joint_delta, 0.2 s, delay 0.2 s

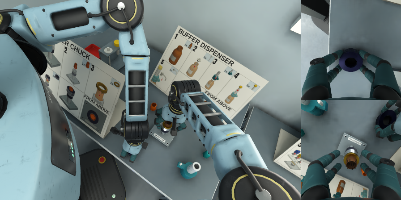R joints 106 13 -119 95 -76 64 109, 438 -14 104, 0 0 -100, -83 56 0, 48, tips 19 -32 131, 19 32 131, -19 32 131, -19 -32 131. L joints 111 -11 -134 111 -83 40 150, 288 -29 17, 0 0 -100, 76 65 0, 34, tips 19 25 130, 19 -25 130, -19 -25 130, -19 25 130. Torso joints 706. Base. Camera 195 -188 695, 32 43 -85, 89 -43 12

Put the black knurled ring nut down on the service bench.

R499501498502497496502499t500501500i500500500m500500500r500500500 L498499500498501501498485t499481493i502532486m502531486r502469486 B500500500
